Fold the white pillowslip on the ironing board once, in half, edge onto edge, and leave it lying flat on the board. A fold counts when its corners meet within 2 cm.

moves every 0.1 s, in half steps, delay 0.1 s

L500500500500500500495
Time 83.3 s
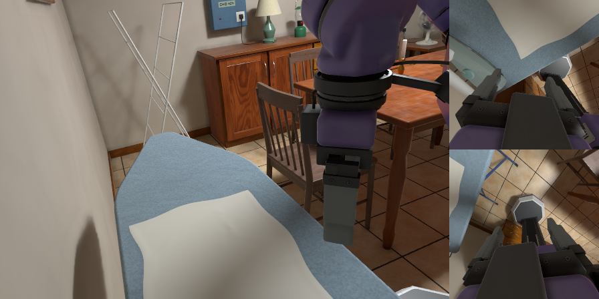C526 R564541445500600500538500592094e615490512 L530561331500600500538500592094e587473383

L494502510500496500500
L482506525501492503491
L468510543500486504500
L456512558500480506490
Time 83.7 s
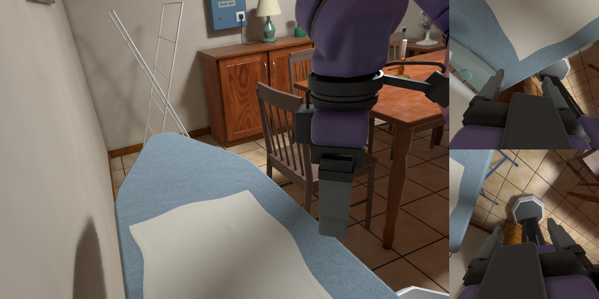C526 R564541445500600500538500592094e615490512 L528562334499600500535500594082e587473384

L447516569499476508500
L441520578500474511490e488522542
L439526583500472511500e488518532
L435530588502470512489e489510513
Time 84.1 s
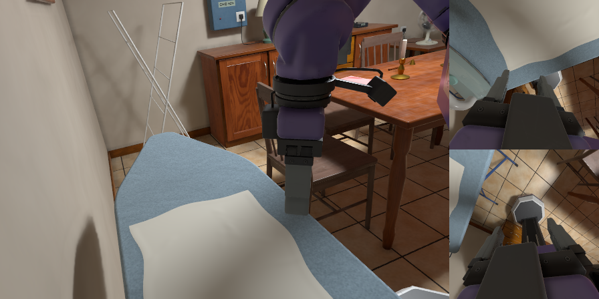C526 R564541445500600500538500592094e615490512 L519564345495600499523502597062e585476390

L432534591502468512500e487504495
L429538592502468512489e480504490
L430542591501468513500e473508492
L431546589501468513491e465512495
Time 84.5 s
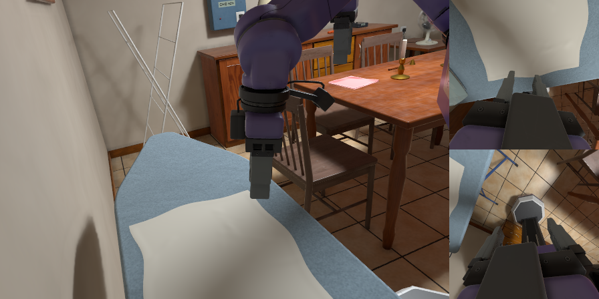C526 R564541445500600500538500592094e615490512 L505572363488599497500503600040e582478391

L436550585502468512500e458518496
L441554578502470512497e455526506
L448556567502472512500e457532511
L454558557500474511500e460534514
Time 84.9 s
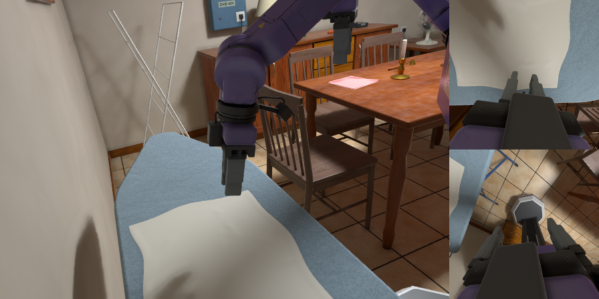C526 R564541445500600500538500592094e615490512 L494581379482598494480502598028e575481392

L462554547501478509500e464534514
L473550537502482507500e470530512
L482536523502488507500e478520506
L492518510500494504500
